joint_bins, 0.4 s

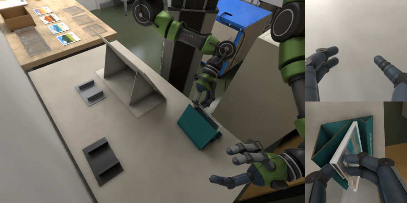R joints -65 -4 87 -49 -96 -46, 349 54 104, 38 10 -92, -48 87 -11, 3, tips 0 -30 150, 12 -10 131, -12 -10 128. L joints 0 32 39 71 -68 -120, 667 -4 303, 9 -96 25, 31 -21 -93, 66, tips 0 43 145, 12 -41 147, -12 -41 146. Torso joints 836. Base. Camera 778 -173 654, -63 1 -78, -4 100 5

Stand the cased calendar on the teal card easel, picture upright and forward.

128 128 128 128 128 128 35 128 121 127 128 139 133 128 139 133 128 128 128 128 128 128 134 128 128 128 128 128 128 128 128 128 128 128 128 128
